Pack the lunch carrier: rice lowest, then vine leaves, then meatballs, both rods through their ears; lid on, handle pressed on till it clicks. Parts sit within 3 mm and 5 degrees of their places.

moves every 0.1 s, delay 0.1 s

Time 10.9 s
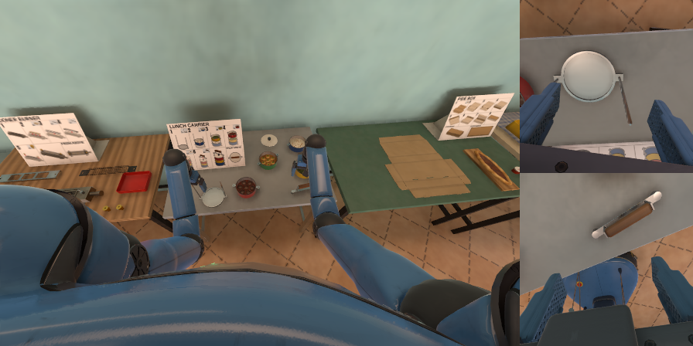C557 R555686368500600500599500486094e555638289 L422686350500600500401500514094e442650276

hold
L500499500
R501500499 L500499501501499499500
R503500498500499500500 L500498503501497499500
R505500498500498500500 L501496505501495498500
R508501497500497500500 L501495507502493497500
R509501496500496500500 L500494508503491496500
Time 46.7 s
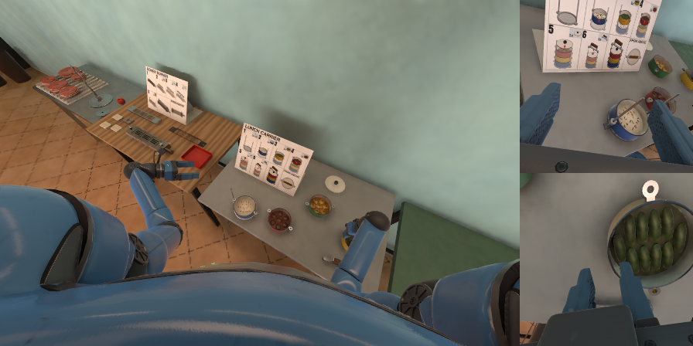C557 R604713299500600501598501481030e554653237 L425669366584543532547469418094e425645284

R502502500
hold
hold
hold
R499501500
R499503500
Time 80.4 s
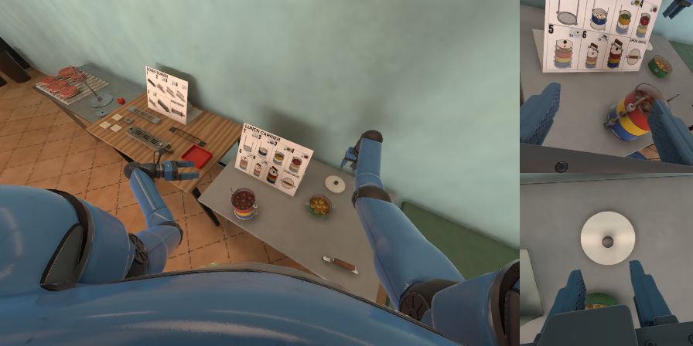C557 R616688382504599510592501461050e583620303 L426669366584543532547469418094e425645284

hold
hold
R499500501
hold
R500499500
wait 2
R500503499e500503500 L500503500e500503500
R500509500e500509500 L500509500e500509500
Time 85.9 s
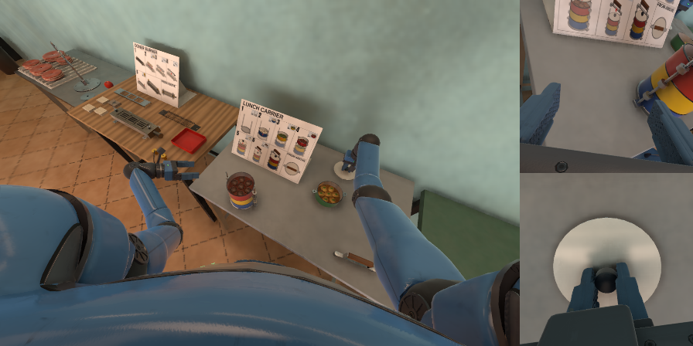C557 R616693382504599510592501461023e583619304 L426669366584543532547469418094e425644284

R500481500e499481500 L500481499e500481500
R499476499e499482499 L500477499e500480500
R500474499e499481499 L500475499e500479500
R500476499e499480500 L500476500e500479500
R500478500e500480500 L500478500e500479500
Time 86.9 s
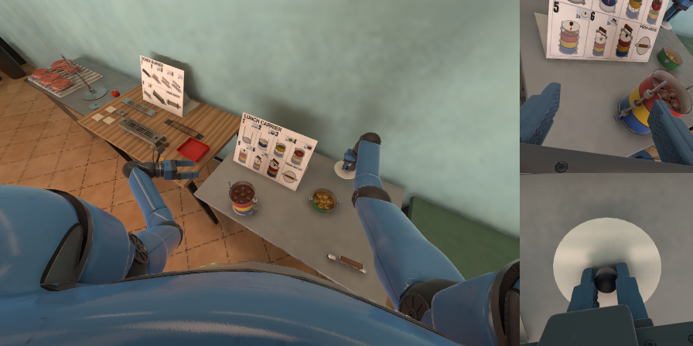C557 R616691382504599510592501461023e583619304 L426667366584543532547469418094e425644284

R500480499e499480500 L500480500e500479500
R500480500e499479500 L499480499e500479500
R500479500e500479500 L499480499e500480500
R500480500e500480500 L500481500e500480500
R500485500e500479501 L500486500e500480500
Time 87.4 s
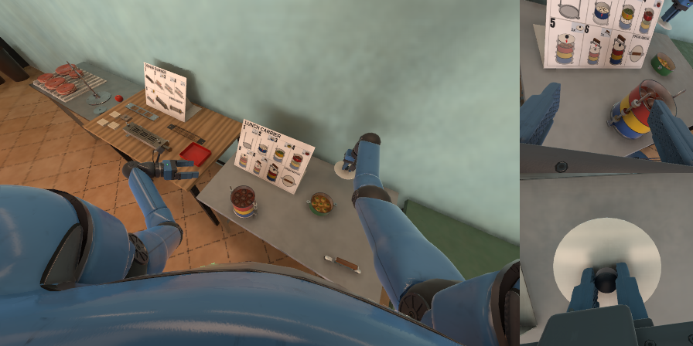C557 R616691382504599510592500461023e583620304 L425667366584543532547469418094e425645284

R500492500e500485501 L500492500e500487500
hold
hold
hold
hold
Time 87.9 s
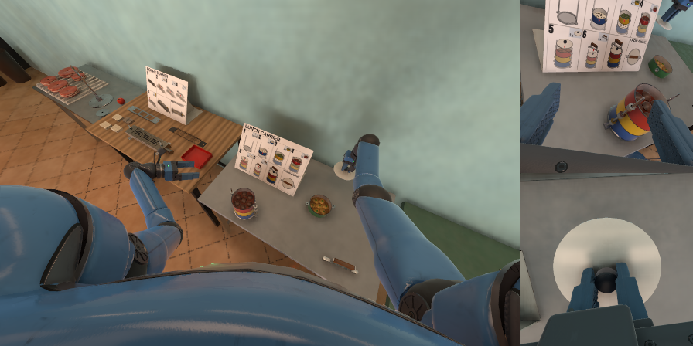C557 R616693382504599510592501461023e583619304 L426669366584543532547469418094e425645284

hold
R499498498
R497498498
R495499497500499500500
R494499495500498500500
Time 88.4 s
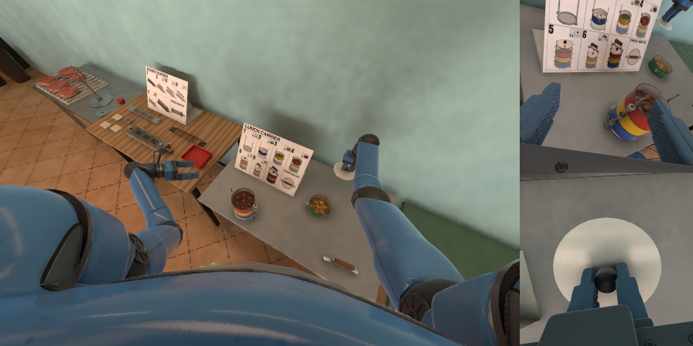C557 R615693381504599510592501462023e582621303 L425669366584543532547469418094e425645284

R492499493500497500500
R489498492500497500500
R487497490500497500500
R485498488500496500500
R483498486500495500500
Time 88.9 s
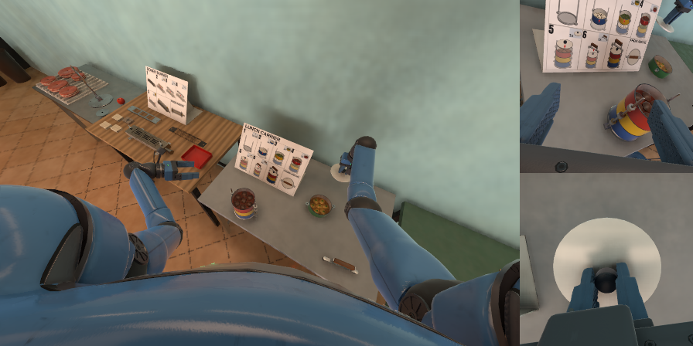C557 R610692377503599510594500467023e579627298 L425669366584543532547469418094e425645284

R481498485500495500500
R478498483499494500500
R476497482499493500500
R474497480500493500500
R471497478500492500500
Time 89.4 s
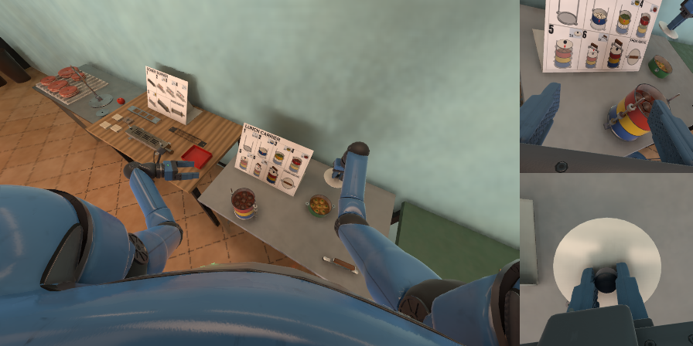C557 R596691367502599511598500479023e570639285 L425669366584543532547469418094e425645284

R469497476500492500500
R468496475500491500500
R467496474499491500500
R465497474499491501500
R464497476500490501500
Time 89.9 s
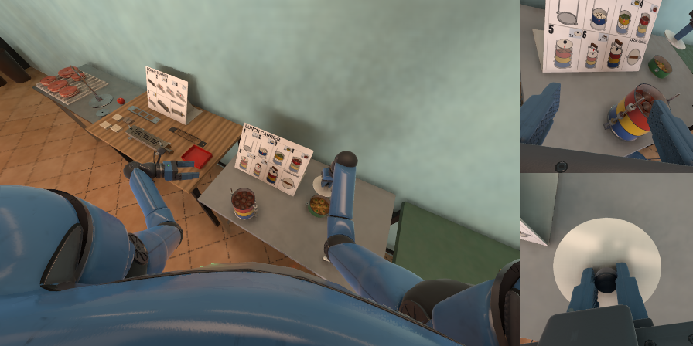C557 R578689353501599511600500496023e562647271 L426669366584543532547469418094e425645284

R463496480500489500500
R460495488500489500500
R457495495500489500500
R456496499499489501500
R456496500499488501500
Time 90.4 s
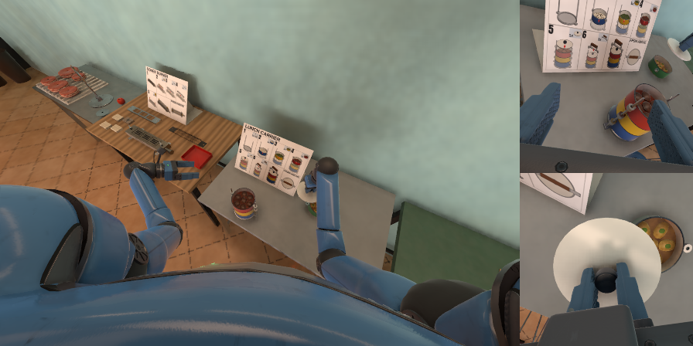C557 R556687348498599511599500517023e555650265 L426669367584543532547469418094e425645284

R456495501500488500500
R456495500500488500500
R456496499500489501500
R457496500500489501500
R457495500500488501500
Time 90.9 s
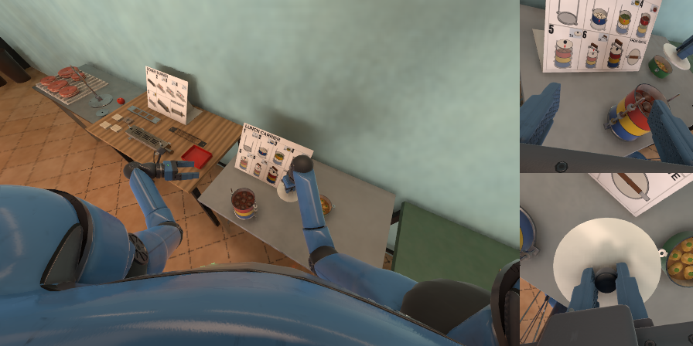C557 R531685348496599510592500538023e549649267 L426669367584543532547469418094e425645284

R457496500500488500500
R456496500500488500500
R456495500500489501500
R457495499500490501500
R459497497500491500500
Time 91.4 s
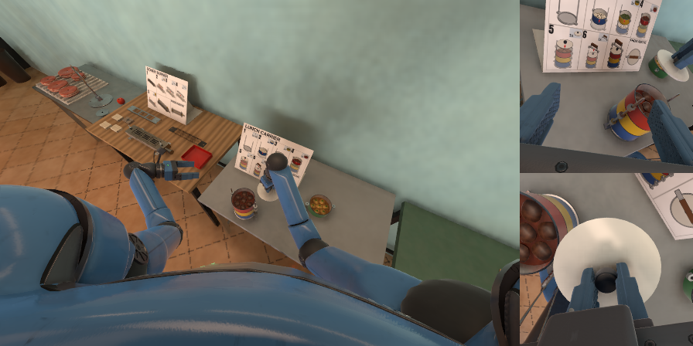C557 R507683348494599508582500557023e541646272 L426669366584543532547469418094e425645284

R461497495500493500500
R464498493500494501500
R468498493500495501500
R471499493500496500500
R474502494500496500500
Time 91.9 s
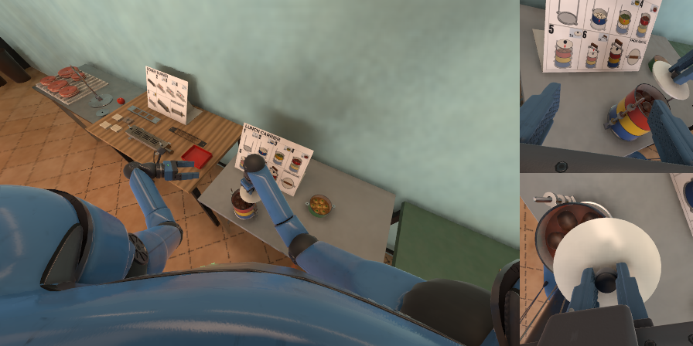C557 R490682345493599508576500565023e534644274 L426669366584543532547469418094e425645284

R477507494500497500500
R483511496501498501500
R490514497
R495515498500499500500
R498513499
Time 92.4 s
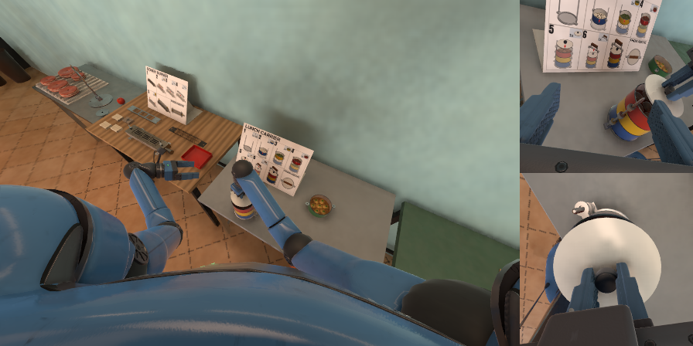C557 R480688343493599508573500569023e530643274 L426669366584543532547469418094e425645284

R500510500
R501508500
R500505500
R500502500
hold
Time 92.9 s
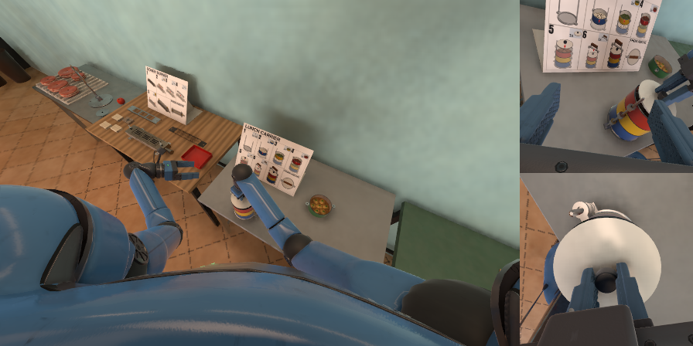C557 R480693343493599508572500569023e530643273 L426669366584543532547469418094e425645284

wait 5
R501500499
R501501499
R500502499
R499503499
R499504499
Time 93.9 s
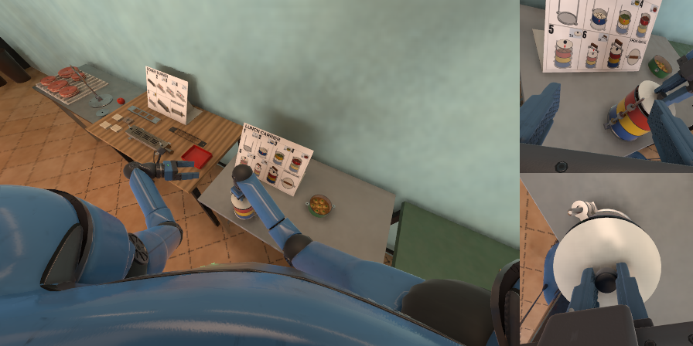C557 R480694343493599508572500569023e530643273 L426669366584543532547469418094e425645284

R500504500
R500504500
R500503500
R500502499
R500501499
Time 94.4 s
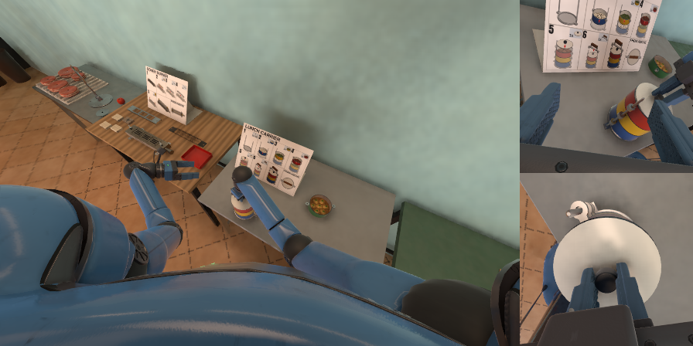C557 R480696342493599508572500569023e530643273 L426669366584543532547469418094e425645284

hold
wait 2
R500501500
hold
R501502499
hold
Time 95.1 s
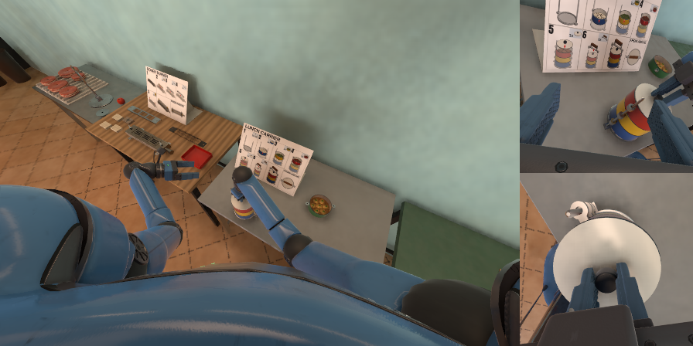C557 R479696343492599508572500569023e530643273 L426669367584543532547469418094e425645284

hold
R500503499500500500527
hold
hold
hold
R501501501 L500500500
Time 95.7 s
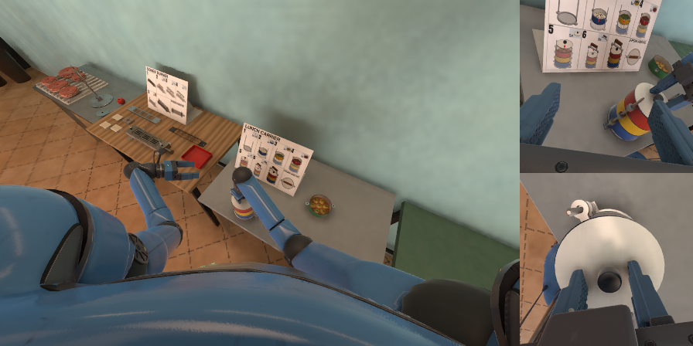C557 R479697342493599508572500569050e530643273 L426669367584543532547469418094e425645284

R501501501
hold
hold
R501499501
R501496501
R500491500
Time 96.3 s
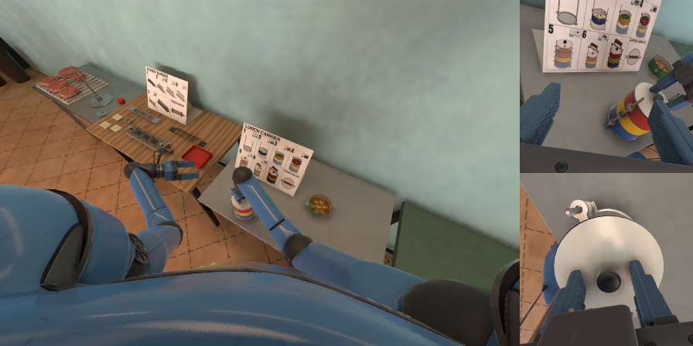C557 R480696343493599508572500569050e530643273 L426669366584543532547469418094e425645284

R500486500
R500483499
R500482499
R500483500
R500485500
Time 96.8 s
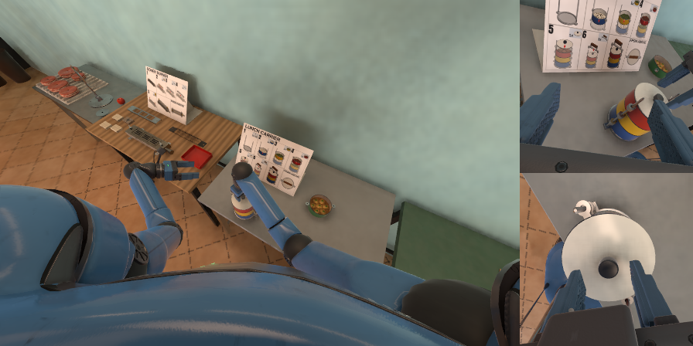C557 R480689342492599508572500569050e530643273 L426669366584543532547469418094e425645284

R500489500
R499493500
R500497500
hold
hold
R500500500
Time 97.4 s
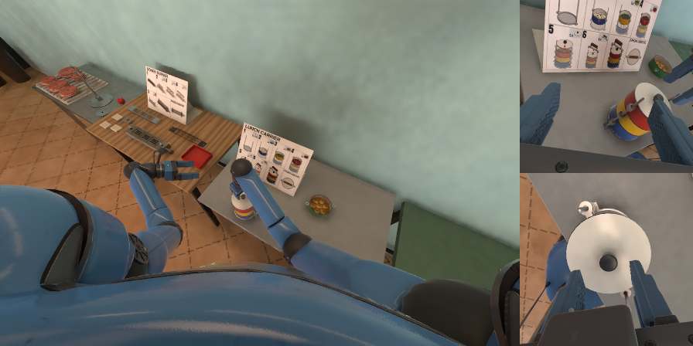C557 R480685342492599508572500569050e530642274 L426669366584543532547469418094e425645284

B499501500
B494504500
B485510500
B477516500
B472519500
B472518501
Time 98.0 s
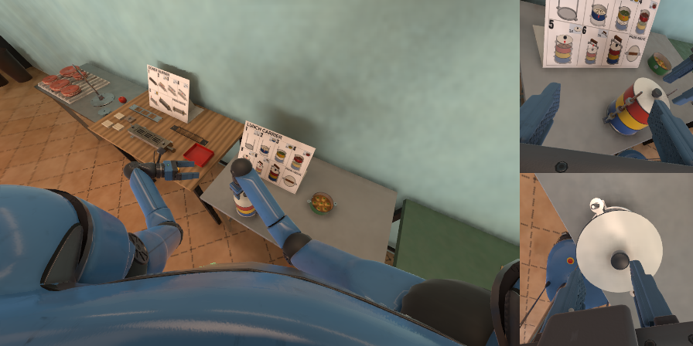C557 R479685342492599507572501569050e528642272 L425669366584543532547469418094e423645282

B477515501
B487509500
hold
hold
hold
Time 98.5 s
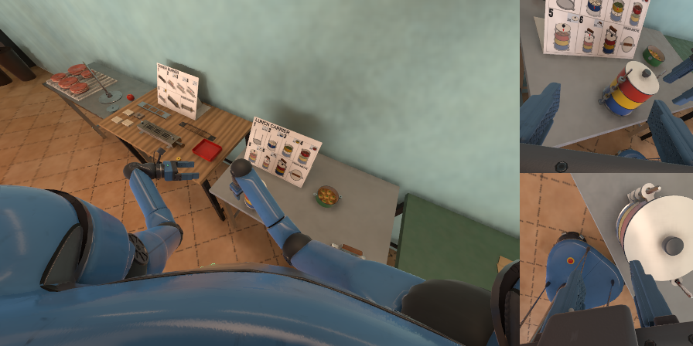C557 R480684343493599508572499569050e531642276 L426669367585542533547469417094e427645286

hold
hold
hold
hold
hold
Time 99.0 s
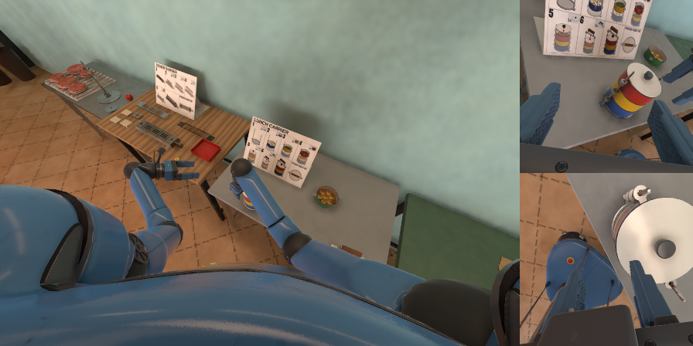C557 R480684343493599508572500569050e530642275 L426669367585542532547469418094e426645285

hold
hold
R502500499
R502500497
R505500495500499500500
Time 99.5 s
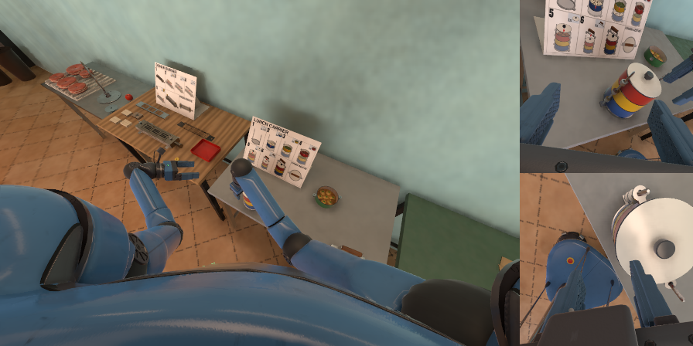C557 R480685342492599508572500569050e530643273 L425669366584543532547469418094e424645283

R508500494
R512502493500498499500
R516503492499498499500
R519503490499498499500
R522503488499497499500
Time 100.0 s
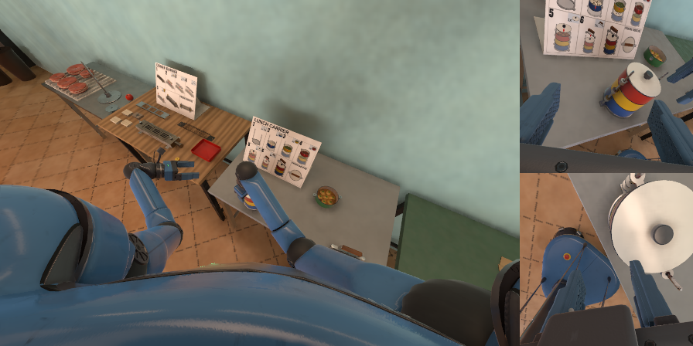C557 R485685339493600507571500571050e533645271 L426669366585543532547469418094e425645284

R525504486499497499500
R528504483499497499500
R532505482499496499500
R535505481499496499500
R538506480499496499500
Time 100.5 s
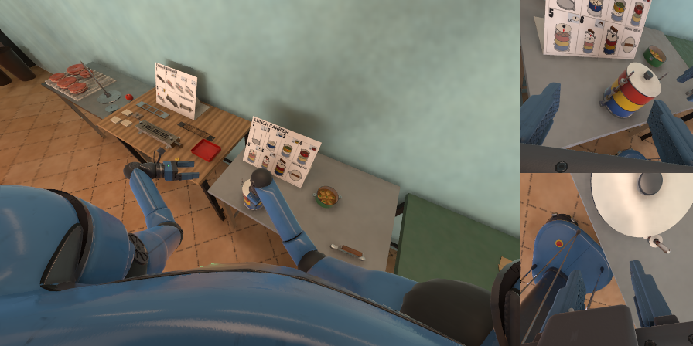C557 R500688331494600505566500575050e542650261 L426669366585543532547469418094e425645284

R541507479499496499500
R543508480499496498500
R543509481499495498500
R544509482499496499500
R544509483500496499500
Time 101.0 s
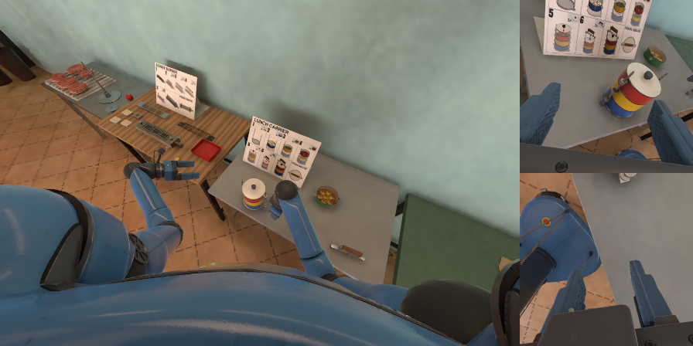C557 R525692319496600503559500581050e554653243 L426669366585543532547469418094e425645284

R544509483500496499500
R544509483500496499500
R544509483499496498500
R544509483499496498500
R544509483500496499500
